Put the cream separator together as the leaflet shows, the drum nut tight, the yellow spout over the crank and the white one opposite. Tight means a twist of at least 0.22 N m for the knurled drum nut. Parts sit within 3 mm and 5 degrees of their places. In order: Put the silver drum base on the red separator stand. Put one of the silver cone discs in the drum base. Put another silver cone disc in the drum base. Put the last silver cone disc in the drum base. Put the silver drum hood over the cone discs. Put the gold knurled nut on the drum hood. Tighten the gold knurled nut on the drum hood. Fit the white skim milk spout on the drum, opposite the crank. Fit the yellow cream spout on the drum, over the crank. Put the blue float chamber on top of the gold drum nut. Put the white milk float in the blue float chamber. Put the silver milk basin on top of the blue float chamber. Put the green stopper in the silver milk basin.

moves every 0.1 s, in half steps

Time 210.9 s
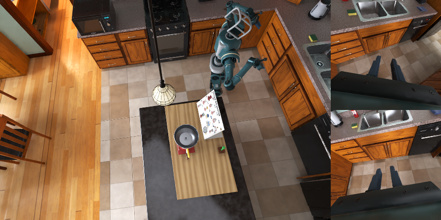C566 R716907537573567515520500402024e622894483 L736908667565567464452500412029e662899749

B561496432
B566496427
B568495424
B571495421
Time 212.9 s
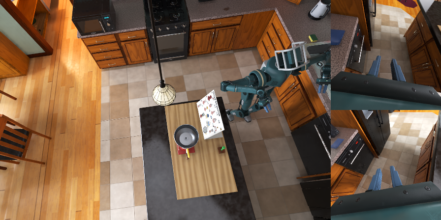C566 R704908421546567442422500438024e612894480 L829908461498567426400500503029e869899560

B544498450
B539499456
B534499462
B528499469
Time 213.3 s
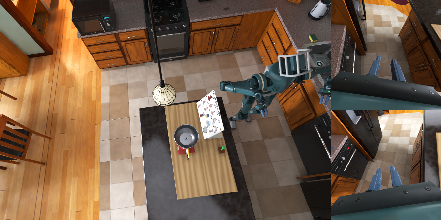C566 R693908409537567436414500450024e611894481 L823908431487567427402500518029e876899526

B522499476
B516500483
B510500489
hold
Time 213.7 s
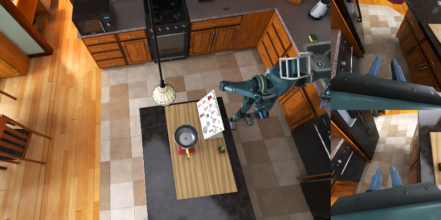C566 R689908405534567434411500454024e611894481 L820908422484567428402500522029e878899511

B501501496
B501502492
B502502485
B504503479
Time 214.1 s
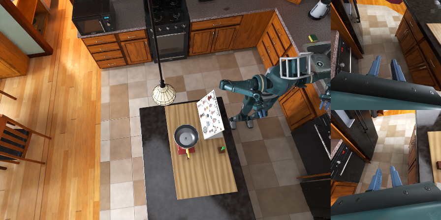C566 R688907407533567433410500455024e611894483 L819908420482567428403500524029e879899508

B505503474
B506504468
B507505462
B508506456
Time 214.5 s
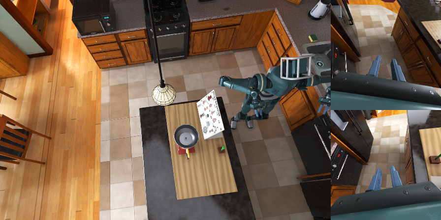C566 R680908410526567430406500465024e611894493 L811908410475567430406500534029e880899493

B509507452
B509507447
B510507442
B511508437
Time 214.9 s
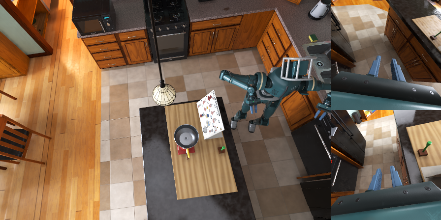C566 R669907418514567427402500480024e614894510 L799908397464567435413500549029e880899469

B512509433
B513509429
B514509426
B514510423
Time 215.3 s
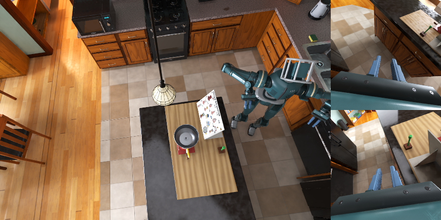C566 R656908430499567426400500501024e621894531 L779908383452567444425500566029e874899437

B515510419
B515510416
B515511416
B515511415
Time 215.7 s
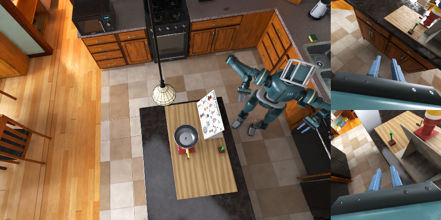C566 R647908444484567428402500522024e635894553 L757908373441567455440500580029e859899403

B516511411
B517511411
B517511410
B517511410
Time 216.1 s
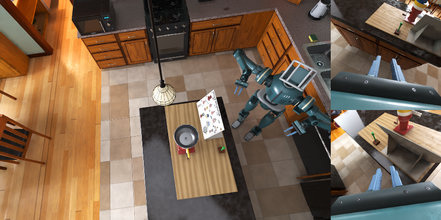C566 R639908467463567435413500549024e656894572 L723908367430567474466500594029e834899370

B516511410
B516511412
B516511412
B516511413
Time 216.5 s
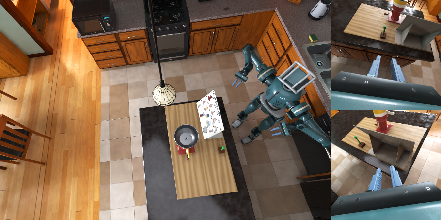C566 R637908489448567447428500570024e681894586 L694908370426567493491500600029e801899345

B515511415
B515510418
B515510420
B514510424
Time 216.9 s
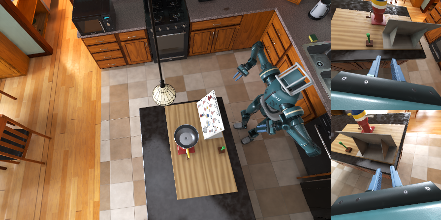C566 R641908508437567460447500585024e707894592 L668908380427567510514500599029e765899330

B513509426
B512509429
B512508434
B511508439
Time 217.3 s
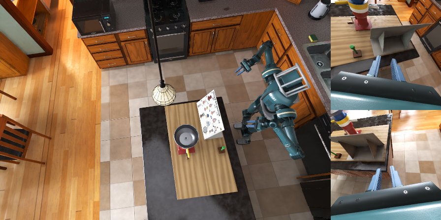C566 R647908522431567472463500593024e730894593 L651908391430567523532500595029e733899324

B510507443
B509507448
B509506452
B508506458
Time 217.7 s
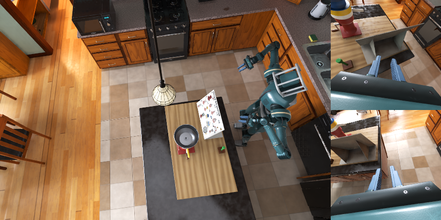C566 R654908533428567483477500597024e747894590 L637908403434567534546500589029e708899324

B506505463
B505504469
B504503475
B504503481
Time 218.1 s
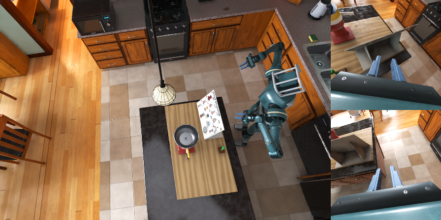C566 R659908540426567491487500599024e757894587 L630908412438567540555500584029e693899326

B503502486
B501501492
hold
hold
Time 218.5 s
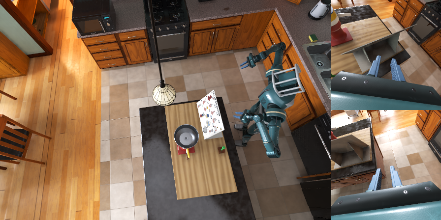C566 R661908541426567492489500599024e760894586 L628908414439567542556500583029e689899327

hold
hold
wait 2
E501500
E516493
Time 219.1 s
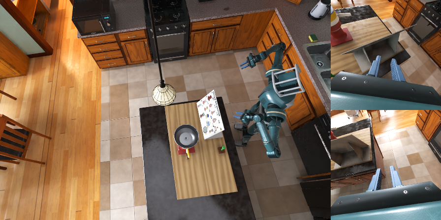C566 R661908541426567492489500599024e759894586 L628908413439567542556500583029e689899327

E544480
E577465
E597456
E598456
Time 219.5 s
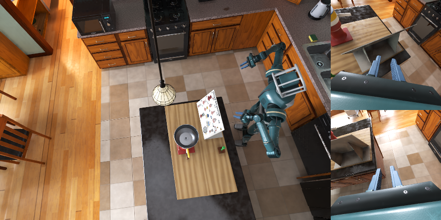C566 R661908541426567492489500599024e759894586 L628908413439567542556500583029e689899327

E575467
hold
hold
hold
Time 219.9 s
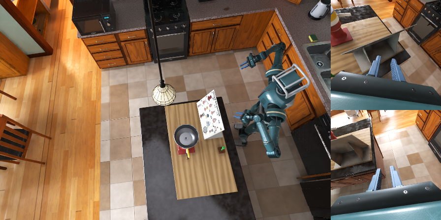C566 R661908541426567492489500599024e759894586 L628908413439567542556500583029e689899327

hold
hold
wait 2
B501501499
B502506497
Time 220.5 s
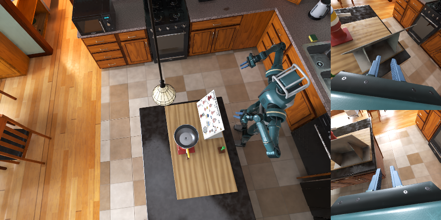C566 R661908541426567492490500599024e759894586 L628908414439567542557500582029e689899327

B505512495
B508519492
B511524489
B513529486
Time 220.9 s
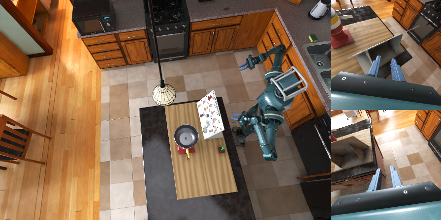C566 R657908536426567494492500600024e758894580 L621908409440567543559500581029e681899322

B514532484
B515535483
B516536483
B516536483
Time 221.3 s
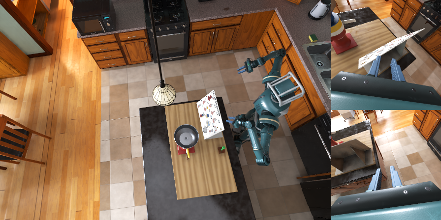C566 R651908527426567498497500600024e754894566 L609908402442567546563500578029e666899312

B516535483
B515533485
B513529487
B511524488
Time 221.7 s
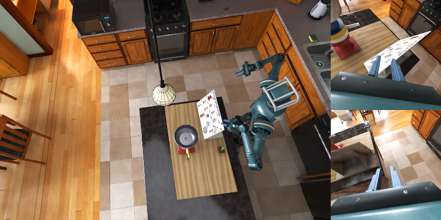C566 R646908520426567501501500600024e749894554 L599908397444567548566500576029e650899304

B508519490
B505513494
B502506497
hold
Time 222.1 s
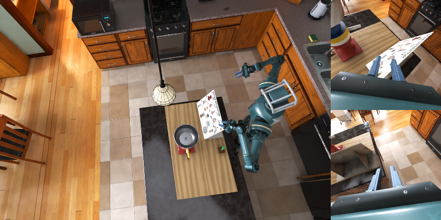C566 R643907516426567502503500600024e748894548 L594908394445567550567500574029e643899300

hold
hold
hold
hold
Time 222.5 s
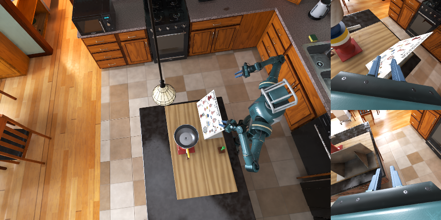C566 R644908517426567502503500600024e748894548 L594908395445567550567500574029e643899300

E510506
E528519
E544531
E545531
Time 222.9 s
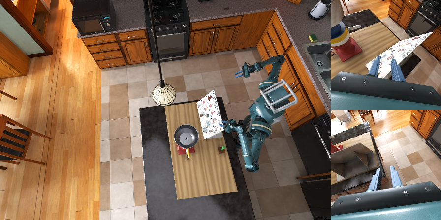C566 R644908517426567502503500600024e748894548 L594908395445567550567500574029e643899300

hold
hold
hold
hold
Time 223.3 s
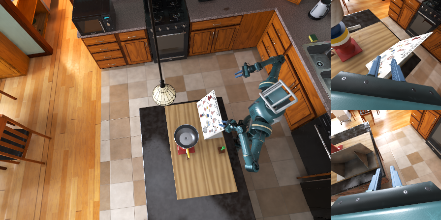C566 R644908517426567502503500600024e748894548 L594908395445567550567500574029e643899300

hold
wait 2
L507506470498504499505
L515516441497506496500
L522530415497508496500
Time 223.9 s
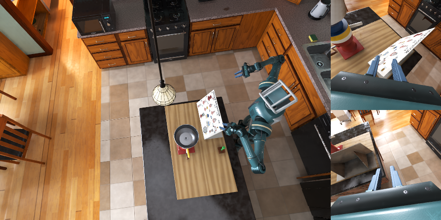C566 R644908517426567502503500600024e748894548 L596910387447569550569500572034e654898297

L527544409499510497503e666502480
L527558409498510499500
L525568414496512498503
L524576416495512496500
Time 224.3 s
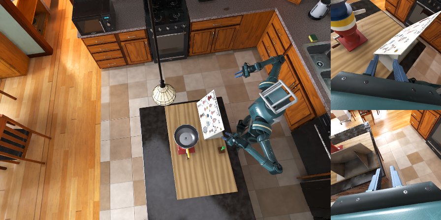C566 R644908517426567502503500600024e748894548 L602923368452570553575500567040e685899296

L523578418495512496500
L523578418495510496500e569528523
L521574422495510497504
L518560438496508498500
